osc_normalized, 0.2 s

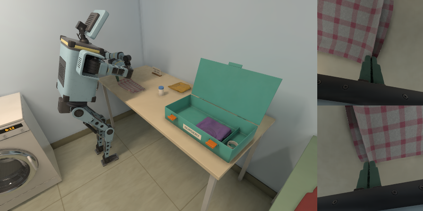R 363 119 851, 10 -3 -99, 5 -100 4, 2. L 498 129 852, -10 -5 -99, -5 100 -4, 2. Base. Camera -242 -1431 1547, 50 67 -55, 79 -61 -2

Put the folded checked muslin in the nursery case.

[-0.001, -0.036, 0.091, 0.039, 0.007, 0.001, 0.98, -0.002, -0.042, 0.087, 0.036, 0.001, -0.002, 1.00, 0.000, 0.000, 0.000]
